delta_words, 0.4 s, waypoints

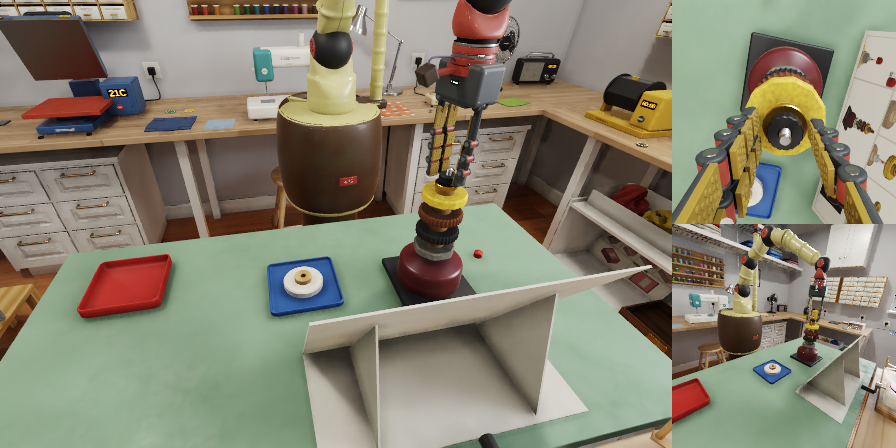R 203 273 566, 0 100 0, 44 0 -90, 42. Base. Camera 547, 0 57 82, 100 0 0

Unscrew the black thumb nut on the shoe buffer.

R away 1 cw 58 B500500500
